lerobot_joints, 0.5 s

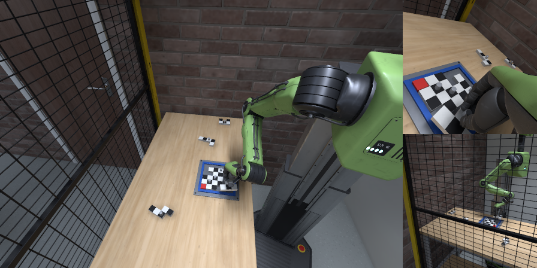R joints -47 28 130 -114 154, 82 -350 81, 1 -6 -100, -73 -68 3, 7, tips 16 36 125, 24 57 126, 7 57 126, -10 40 63. Torso joints 884. Base. Camera 565 -255 803, -67 -32 -67, -43 90 0
{"j1.pos": -46.5, "j2.pos": 28.4, "j3.pos": 129.6, "j4.pos": -113.6, "j5.pos": 153.5, "grip.pos": 7, "thumb_x.pos": 15.6, "thumb_y.pos": 35.5, "thumb_z.pos": 125.0, "index_x.pos": 23.6, "index_y.pos": 57.3, "index_z.pos": 125.9, "middle_x.pos": 6.7, "middle_y.pos": 57.2, "middle_z.pos": 125.5, "ring_x.pos": -10.0, "ring_y.pos": 40.3, "ring_z.pos": 62.7, "t1.pos": 883.7, "forward.pos": 0.0, "left.pos": 0.0, "turn_left.pos": 0.0}

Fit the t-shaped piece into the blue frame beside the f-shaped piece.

{"j1.pos": -46.6, "j2.pos": 28.4, "j3.pos": 129.6, "j4.pos": -113.5, "j5.pos": 153.5, "grip.pos": 0, "thumb_x.pos": 16.1, "thumb_y.pos": 39.0, "thumb_z.pos": 124.2, "index_x.pos": 23.8, "index_y.pos": 55.8, "index_z.pos": 124.9, "middle_x.pos": 6.6, "middle_y.pos": 56.7, "middle_z.pos": 124.5, "ring_x.pos": -10.0, "ring_y.pos": 40.3, "ring_z.pos": 62.6, "t1.pos": 883.8, "forward.pos": 36.6, "left.pos": -1.7, "turn_left.pos": -6.2}
